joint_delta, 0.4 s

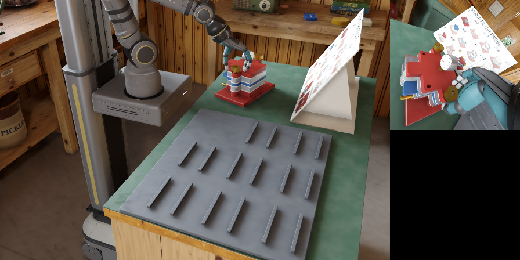R joints -47 -27 -39 134 -16 31 -4, 395 45 123, 0 0 -100, 94 34 0, 44, tips 12 11 104, 17 68 106, 3 68 105. Torso joints 490. Base. Camera 728 -1112 657, -32 77 -55, 92 38 -1

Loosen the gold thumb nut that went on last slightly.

R508499507501496501508488t500508500i500492500m500491500
